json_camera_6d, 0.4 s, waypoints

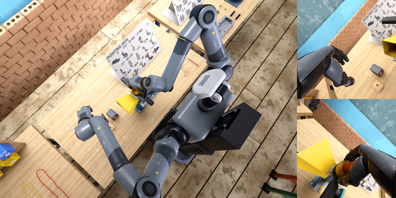R -70 -57 1046, 0 30 96, -84 -53 16, 52, tips 17 10 124, 26 77 125, 6 79 125, -13 40 66. L -304 95 984, 1 29 96, 51 82 -25, 53, tips 16 -12 124, 27 -81 125, 6 -81 125, -13 -40 66. Base. Camera 1302, 0 -29 -96
{"right": {"position": [-0.070, -0.057, 1.046], "rotation": [-0.550, 0.798, -0.248, -0.835, -0.525, 0.162], "gripper": 0.052, "thumb": [0.017, 0.010, 0.124], "index": [0.026, 0.077, 0.125], "middle": [0.006, 0.079, 0.125], "ring": [-0.013, 0.040, 0.066]}, "left": {"position": [-0.304, 0.095, 0.984], "rotation": [0.859, -0.491, 0.143, 0.511, 0.822, -0.250], "gripper": 0.053, "thumb": [0.016, -0.012, 0.124], "index": [0.027, -0.081, 0.125], "middle": [0.006, -0.081, 0.125], "ring": [-0.013, -0.040, 0.066]}, "base": [0.000, 0.000, 0.000]}

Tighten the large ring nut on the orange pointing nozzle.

{"right": {"position": [-0.069, -0.056, 1.046], "rotation": [-0.585, 0.774, -0.241, -0.811, -0.559, 0.173], "gripper": 0.033, "thumb": [0.018, 0.032, 0.121], "index": [0.025, 0.069, 0.124], "middle": [0.006, 0.070, 0.123], "ring": [-0.013, 0.040, 0.062]}, "left": {"position": [-0.304, 0.095, 0.984], "rotation": [0.859, -0.491, 0.144, 0.511, 0.822, -0.250], "gripper": 0.053, "thumb": [0.016, -0.011, 0.124], "index": [0.027, -0.081, 0.125], "middle": [0.006, -0.081, 0.125], "ring": [-0.013, -0.040, 0.066]}, "base": [0.000, 0.000, 0.000]}
